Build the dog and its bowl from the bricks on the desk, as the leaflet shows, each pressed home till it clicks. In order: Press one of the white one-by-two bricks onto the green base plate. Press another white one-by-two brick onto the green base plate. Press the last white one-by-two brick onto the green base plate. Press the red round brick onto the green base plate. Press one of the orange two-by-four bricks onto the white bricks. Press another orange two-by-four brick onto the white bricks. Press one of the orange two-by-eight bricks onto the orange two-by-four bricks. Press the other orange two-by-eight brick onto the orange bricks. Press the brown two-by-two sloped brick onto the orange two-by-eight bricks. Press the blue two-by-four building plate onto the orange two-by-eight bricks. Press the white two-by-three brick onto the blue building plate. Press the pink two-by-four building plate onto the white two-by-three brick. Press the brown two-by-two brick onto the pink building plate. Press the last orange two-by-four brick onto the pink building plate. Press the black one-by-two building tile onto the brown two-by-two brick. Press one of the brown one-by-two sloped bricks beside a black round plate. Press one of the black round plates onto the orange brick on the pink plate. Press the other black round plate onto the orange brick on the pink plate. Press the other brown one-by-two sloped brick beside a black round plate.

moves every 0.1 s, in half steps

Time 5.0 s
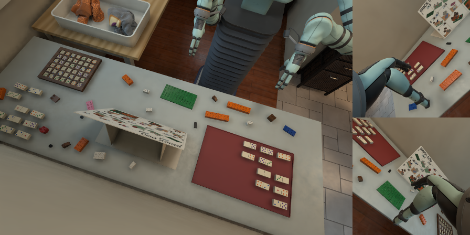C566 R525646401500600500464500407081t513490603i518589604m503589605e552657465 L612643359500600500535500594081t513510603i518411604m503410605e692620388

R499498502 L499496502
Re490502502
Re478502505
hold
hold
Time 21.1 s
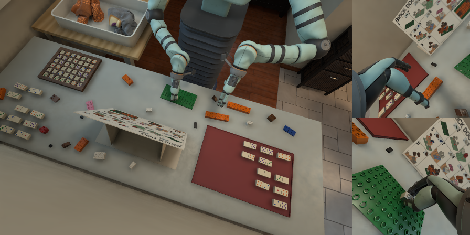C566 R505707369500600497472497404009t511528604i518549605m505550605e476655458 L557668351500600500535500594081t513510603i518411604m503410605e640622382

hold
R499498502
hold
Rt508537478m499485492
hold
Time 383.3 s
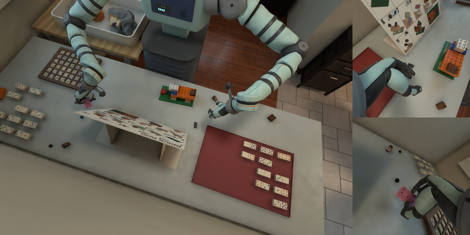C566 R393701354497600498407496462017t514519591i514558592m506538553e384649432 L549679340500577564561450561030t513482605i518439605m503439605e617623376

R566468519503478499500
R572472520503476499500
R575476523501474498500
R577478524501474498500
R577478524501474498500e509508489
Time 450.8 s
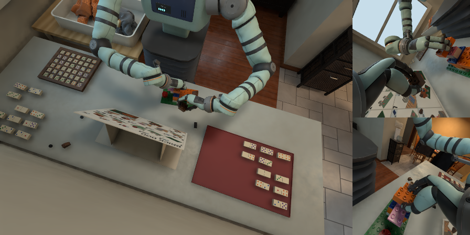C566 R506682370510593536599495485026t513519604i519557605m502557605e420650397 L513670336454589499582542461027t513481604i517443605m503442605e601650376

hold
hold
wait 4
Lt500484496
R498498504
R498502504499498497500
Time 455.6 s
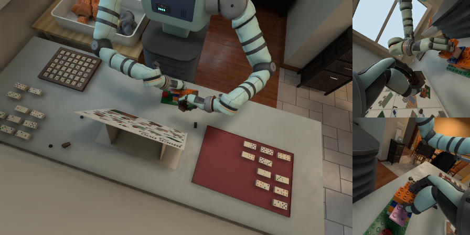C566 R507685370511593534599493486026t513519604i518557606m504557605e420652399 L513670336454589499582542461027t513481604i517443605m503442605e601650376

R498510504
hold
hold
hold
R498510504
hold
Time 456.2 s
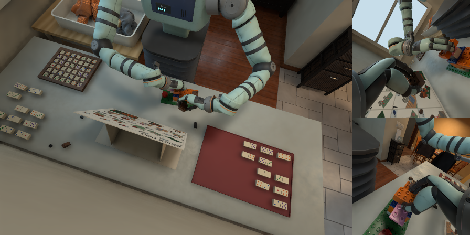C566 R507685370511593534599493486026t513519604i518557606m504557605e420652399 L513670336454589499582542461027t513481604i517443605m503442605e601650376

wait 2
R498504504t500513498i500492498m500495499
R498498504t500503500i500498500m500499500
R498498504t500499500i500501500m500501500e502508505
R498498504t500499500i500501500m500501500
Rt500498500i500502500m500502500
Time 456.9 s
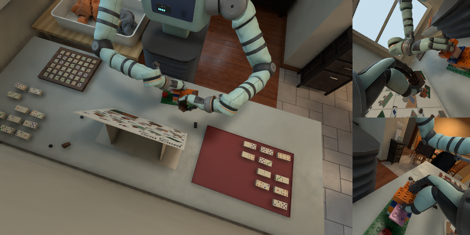C566 R507685370511593534599493486029t513518604i518559606m504559605e420653399 L513670336454589500582542461027t513481604i517443605m503442605e601650376

R498496504t500498500i500502500m500502500
Rt500494500i500507500m500506500
hold
Rt500498500i500504500
hold
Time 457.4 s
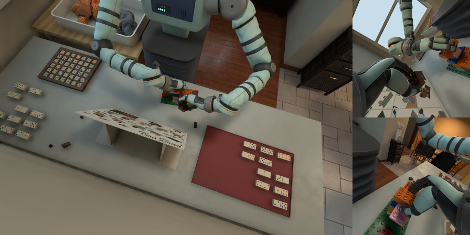C566 R506685370511593534599493486041t513512604i518566606m504565606e420653399 L513670336454589499582542461027t513481604i517443605m503442605e601650376

R499496502
R498486504t499500500
R497474503
R487464500498504499500
R477458498500510500500
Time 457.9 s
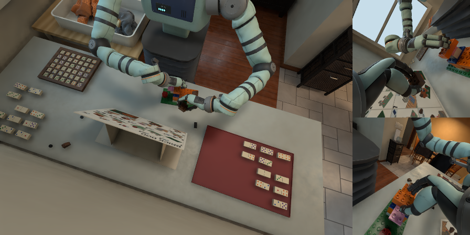C566 R505680370512593534599493485041t513512604i518566606m504565606e418651398 L513670336454589500582542461027t513481604i517443605m503442605e601650376

R465468499500518500500
R456486500500526500500
R453494501501530498500
R453494501501532498500
R453496501500532500500 L498498505498504499500
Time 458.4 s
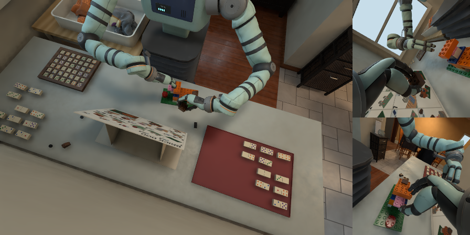C566 R493676369521593529591493459041t512512604i518566606m504565606e405650405 L513670336454589500582542461027t513481604i517443605m503442605e601650376

R454496499500530500500 L495498511496508498500
R454496499500530500500 L493496516495516498500
R453494501500530500500 L490496522494524495500
R456496500499530502500e470506541 L489498528492528494500
R461500500497530501500 L489498530491530496500
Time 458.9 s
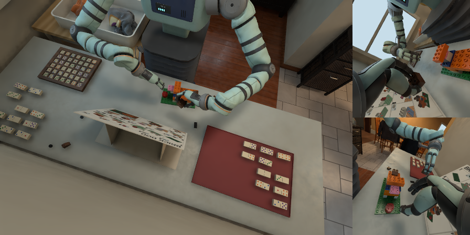C566 R481676369528594521575493434041t512512604i518566606m504565606e395651416 L511670342458591503574536443027t513481604i517443605m503442605e599649372

R471504502492528503500 L489498530491530496500
R479508502487526505500 L489496528490530493500
R484512501484526506500 L489496528490532493500
R484512501484526506500 L489498530491532496500
R483510503486526507500 L489498530491530496500
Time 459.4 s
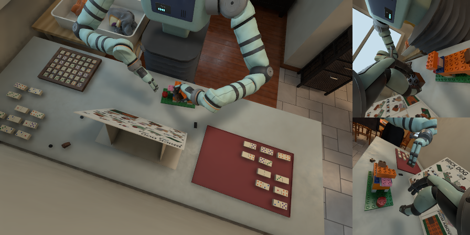C566 R475679368527596502556486419041t512512604i518566606m504565606e393656427 L508670349463593506555527421027t513481604i517443605m503442605e594646366

R483510503486526507500 L489498530489530495500
R484512501484526506500 L487498529489530495500
R484512501484526506500 L487496529492530494500
R486510502484526506500 L489496530492530494500
R488508503486524507500 L489496530489530495500t500484496
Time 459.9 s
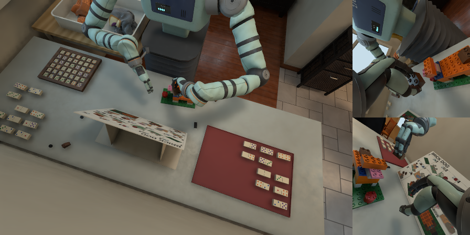C566 R471682367521597485538478410041t512512604i518566606m504565606e397665439 L505670356469595507533517407027t513481604i517443605m503442605e588644361

R492506503489518504500 L489498530489530495500
R495502502495510502500 L489498530492530494500
R497500501497504501500 L489498530492532494500
L489498530489532495500
L490498531489530495500
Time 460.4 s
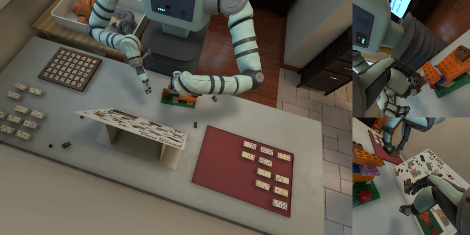C566 R469683367517596478530474408041t512512604i518566606m504565606e400668443 L502671365476597505501505400026t512481604i517443605m503442605e579641355

R501498503 L490500531491528496500e465498486
L486512531493522497500
L484524530495516498500
L487526523
L493522516
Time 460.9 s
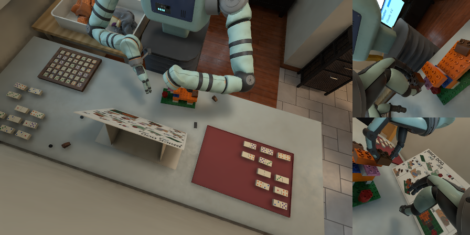C566 R469683367517596478530474408041t512512604i518566606m504565606e400668443 L498676372479598503486501401026t512481604i517443605m503442605e572643354

L498510510
L500502504
Lt502484497
hold
hold
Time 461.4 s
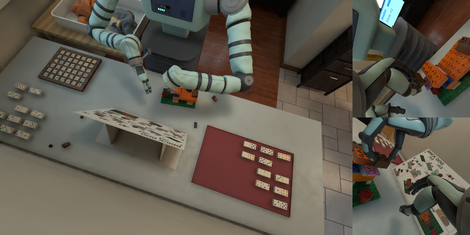C566 R469683367517596478530474408041t512512604i518566606m504565606e400668443 L498677372479598503486501401027t512481605i517443605m503442605e571645355

hold
R502498501
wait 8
L502500501
L502504501
L504510500498500499500
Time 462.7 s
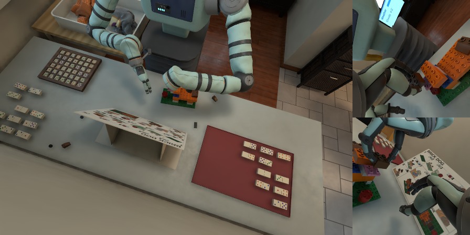C566 R470683367517596478530474408041t512512604i518566606m504565606e400668443 L498678372479598504486501401027t512481605i517443605m503442605e572645355

L506514501496500498500
L505516502
L504516502498500499500
L502512501
L502504501
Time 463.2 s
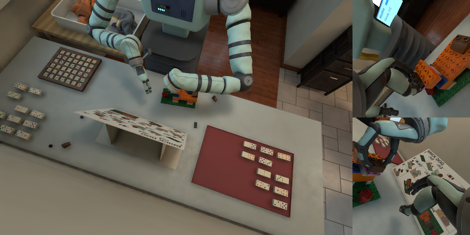C566 R470683367517596478530474408041t512512604i518566606m504565606e400668443 L499683372480598502486499401027t512481605i517443605m503442605e572647357

L501500503
hold
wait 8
L502498501
L502498501500498500500
hold
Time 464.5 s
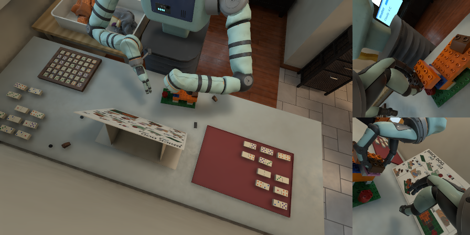C566 R470683367517596478530474408041t512512604i518566606m504565606e400668443 L499683372480598502487499401027t512481605i517443605m503442605e573648357

hold
L501500503
hold
L502500501
L502500501
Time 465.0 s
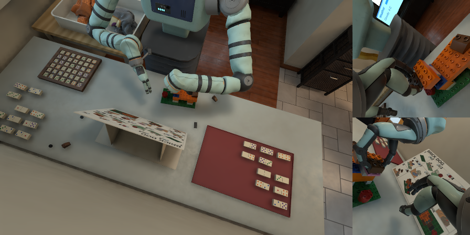C566 R470683367517596478530474408041t512512604i518566606m504565606e400668443 L499684372480598502487499401027t512481605i517443605m503442605e573648357

L501500503
hold
L501500503
L501502503t503483495
hold
L499502502
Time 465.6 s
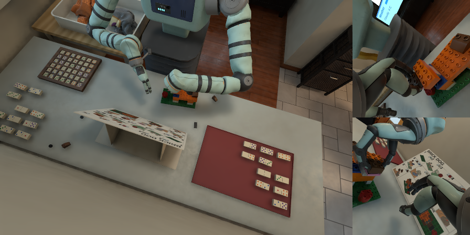C566 R470683367517596478530474408041t512512604i518566606m504565606e400668443 L499684372480598501487499401026t512482604i517443605m503442605e573648358

hold
L502502501
hold
L499498502
hold
L502498501
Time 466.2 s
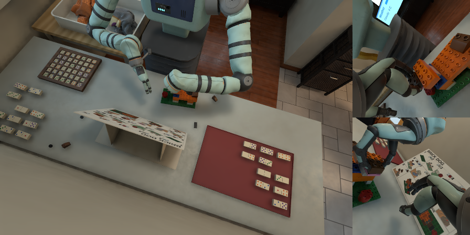C566 R470683367517596478530474408041t512512604i518566606m504565606e400668443 L499684372480598502487499401026t513481604i517443605m503442605e572648357

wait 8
Lt501485497i500509498m501505499
Lt501493499i500504499m500502499
Lt500501500i500499500m499500500
Lt500501500m500499500
Lt500501500i500499500m500498500
Lt500502500i500498500m500498500
Lt500504500i500496500m500496500
Lt500505500i500493500m500494500
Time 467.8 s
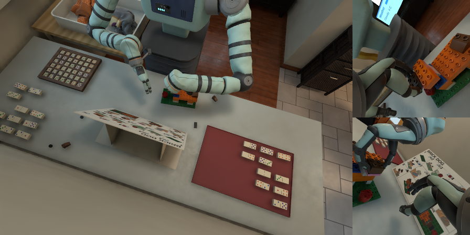C566 R470683367517596478530474408041t512512604i518566606m504565606e400668443 L499684372480598502487499401034t512485604i517439605m503439605e573648358

Lt500503500
hold
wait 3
L501496503
hold
hold
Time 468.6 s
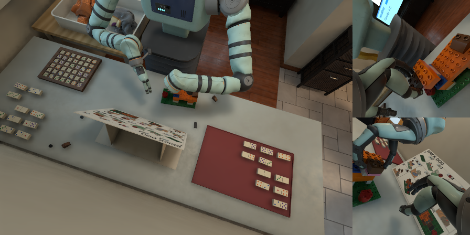C566 R470683367517596478530474408041t512512604i518566606m504565606e400668443 L499684372480598502487499401042t512488604i517434605m503434605e573648357

Rt500501500i500497499m500498499 L502484501
Rt500507500i500492499m500493499 L503472499
Rt500512500i500487500m500488500 L505460494502496501500
Rt500512500i500489500m500489500 L508454488504490502500
Rt500511500i500495500 L509466480507482503500
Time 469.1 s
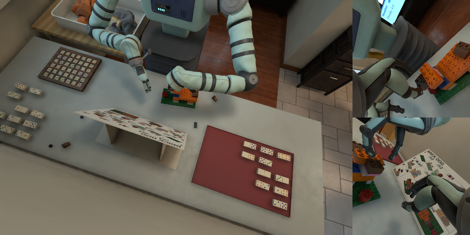C566 R470683367517596478530474408017t512524604i518553605m504554605e400668443 L500675370479598502493501400042t512488604i517434605m503434605e575643355

Rt500504500i500495500m500495500 L512484475508474506500
Rt500504500 L513494471510470507500
Rt500502499i500497499m500499500 L513496471511470505500
R504494502500496500500t501509497i499493498m500497499 L513494471511470505500
R507492503500492500500t500502500i500498500m500499500 L511494472508470506500
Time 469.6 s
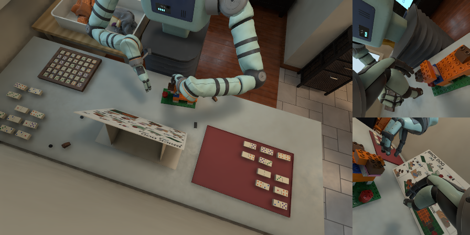C566 R470683367517596478532474409004t513532603i517547604m504549605e400668442 L504674361473596505521511403042t512488604i517434605m503434605e584644359

R516488503500484500500t501506498i500496499m500498499 L511494472508470506500
R523482504500476500500t501510496i500494497m500497498 L511494472511470505500e523514522
R525478503500470500500t500497501i500503500m500501500 L512494473511468505500
R527478504500468500500m500502501 L512494473508468506500
R529476504500468500500i500504502 L511494472508470506500
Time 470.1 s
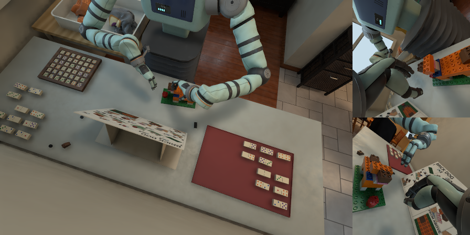C566 R477678368522596483554474420005t513531604i518549604m504549605e396662434 L506673353466594505547522415042t512488604i517434605m503434605e591646364

R529476504500470500500 L510494474510470507500
R529482504501470503500 L512494473510470507500
R529488504502468505500 L512494473509470504500
R531494505502468505500 L511492472509470504500
R531498505501470507500 L510492474510470507500
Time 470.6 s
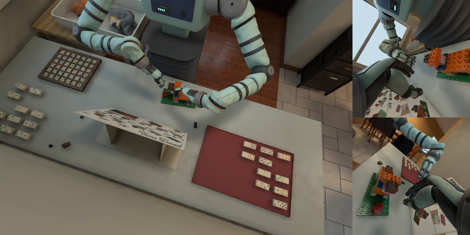C566 R485676369521597491576478439007t513530604i518549606m504550605e395655421 L509671345460592504568532434042t512488604i517434605m503434605e596648369

R532498506500472509500 L512494475510470507500
R532498506500472509500 L512494473508470506500
R532500506500470509500 L512494475509470504500
R532500506500470509500 L510494478509474504500
R532500506500470509500 L505494485505482504500
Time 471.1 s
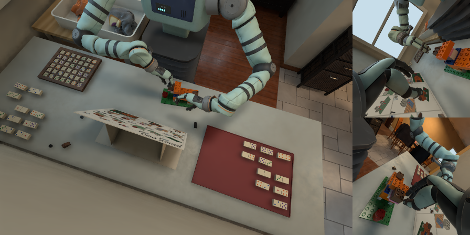C566 R494677370514599496591485462007t513530604i518549606m504550605e399649409 L512670337455589501581541457042t512488604i517434605m503434605e600649374

R532498506500470509500 L502494492503488503500
R531498505500472509500 L501496498502494501500
R528500506500474509500
R520500505502482505500
R512498503501490503500
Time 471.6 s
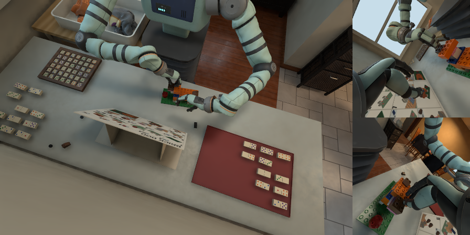C566 R501677370508600499598492483007t513530604i518549606m504550605e407644398 L513670336454589500582542461042t512488604i517434605m503434605e601650375

hold
hold
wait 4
R497498503
hold
hold
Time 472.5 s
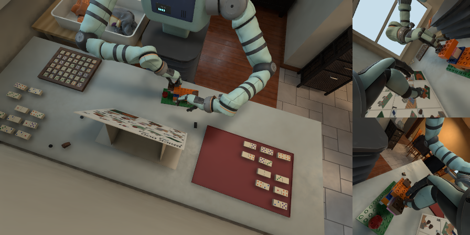C566 R501677370507600499599493485007t513530604i518549606m504550605e408643398 L513670336454589500582542461042t512488604i517434605m503434605e601650375

hold
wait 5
R500498504500498500500
R499502506
R498506508
R499506506
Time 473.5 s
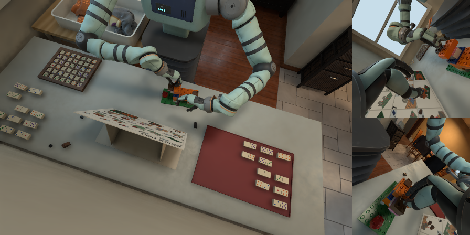C566 R501679371507600499599493485007t513530604i518549606m504550605e408644398 L513670336454589500582542461042t512488604i517434605m503434605e601650375

R498504504
R498504504
R499504502
R499502502
R498500504
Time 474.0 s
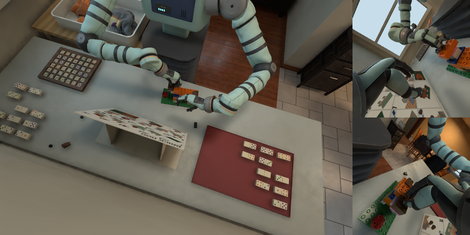C566 R501680371507600499599493485007t513530604i518549606m504550605e408645399 L513670336454589500582542461042t512488604i517434605m503434605e601650375

R498500504498500499500
R498502504
R497502501499500497500
R497502501
R497504503
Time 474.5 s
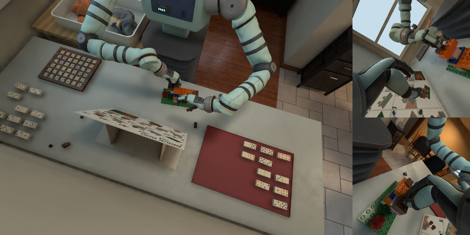C566 R501680371509600499599491485007t513530604i518549606m504550605e407646400 L513670336454589500582542461042t512488604i517434605m503434605e601650375

R499506502499500497500t499499500
R499508502
R497508501i500501500
R497510501501500498500t499499501
R497512501499500497500t499498501
